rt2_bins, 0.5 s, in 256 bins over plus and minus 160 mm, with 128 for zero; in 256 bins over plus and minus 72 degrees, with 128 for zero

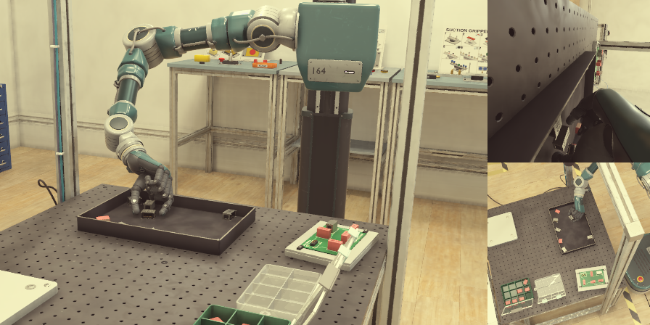R 445 -356 762, 76 9 -65, -11 99 0, 27, tips 15 18 124, 15 76 126, 6 43 74, -10 40 66, -21 39 60. Base. Camera 1631 69 1205, -95 -17 -26, -19 98 3

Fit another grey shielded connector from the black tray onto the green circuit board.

0 127 127 128 128 125 128 184 128 128 128 128 128 128 128 128 128 128 128 128 128 128 128 128 128 128
